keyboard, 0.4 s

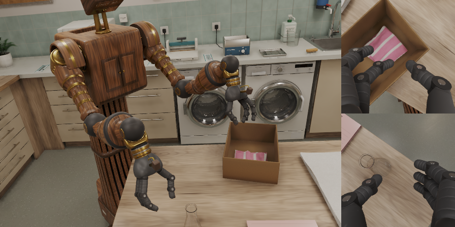R -85 633 644, 31 85 -43, -81 0 -59, 55, tips 0 -37 145, 23 35 147, 0 35 147, -23 35 146. L 238 597 1030, 12 92 -38, -89 -7 -45, 20, tips 0 23 145, 23 -49 147, 0 -15 147, -23 -49 147. Camera 827, -4 47 88, 100 9 0

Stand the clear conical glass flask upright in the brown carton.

R> d53 r1 w28 q4 x1 L> x1
